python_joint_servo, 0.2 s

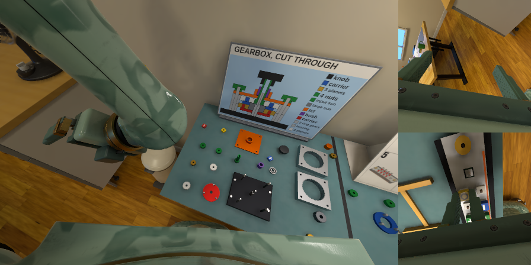R joints 88 117 -124 63 -76 64 24, 40 -762 811, 3 1 -100, -95 31 -2, 17. L joints 152 -1 -134 138 157 -105 139, 291 242 1047, 3 85 -53, 20 -52 -83, 110. Torso joints 288. Base. Camera 158 3 1311, 56 3 -83, 5 -100 0
right.servo_j([1.536, 2.043, -2.167, 1.092, -1.328, 1.115, 0.421])
right.gripper.move(0.017)
left.servo_j([2.658, -0.009, -2.340, 2.407, 2.733, -1.834, 2.432])
left.gripper.move(0.110)
torso.move(0.288)
base.move(0.000, 0.000, 0.000)

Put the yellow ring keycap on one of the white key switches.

right.servo_j([1.530, 2.044, -2.160, 1.091, -1.328, 1.121, 0.418])
right.gripper.move(0.032)
left.servo_j([2.657, -0.009, -2.340, 2.405, 2.732, -1.834, 2.431])
